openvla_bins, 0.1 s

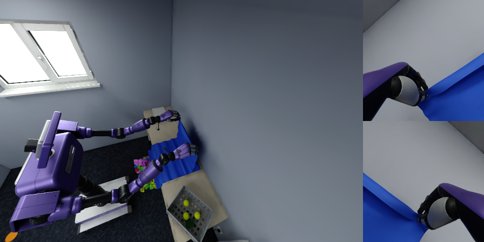R 129 306 1299, 72 23 66, 59 -70 -40, 3, tips 27 71 218, 38 99 221, 7 101 219, -22 92 213, -48 95 191. L -51 -22 1609, 72 23 66, -59 70 40, 1, tips 27 -84 214, 37 -112 219, 7 -109 220, -22 -106 213, -48 -109 191. Camera 2450, 8 -71 -70

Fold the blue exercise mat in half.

127 132 132 128 128 128 0 128 128 128 128 128 128 128 128 128 128 128 128 128 128 128 127 132 132 128 128 128 0 128 128 128 128 128 128 128 128 128 128 128 128 128 128 128
